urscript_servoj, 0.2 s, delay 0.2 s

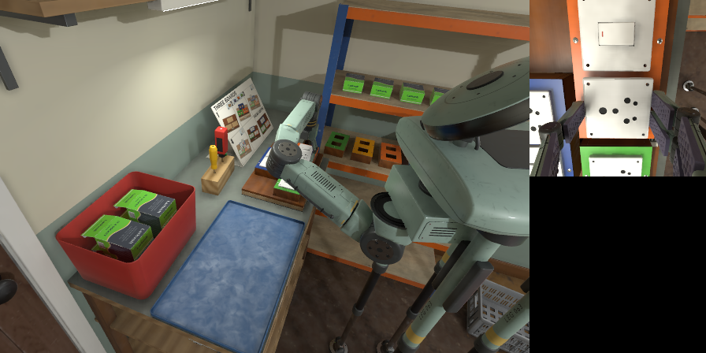R joints 31 106 85 83 75 96 -6, 385 -547 94, 0 -1 -100, -94 33 0, 74. Torso joints 620. Base. Camera 588 548 788, -3 -80 -60, -100 -1 6
servoj([0.5377, 1.8416, 1.4816, 1.4423, 1.3157, 1.6816, -0.0991])
rq_move(97)
set_torso([0.620])
set_base([0.000, 0.000, 0.0000])

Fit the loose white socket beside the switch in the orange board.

servoj([0.5398, 1.8304, 1.4954, 1.4477, 1.3289, 1.6692, -0.1003])
rq_move(118)
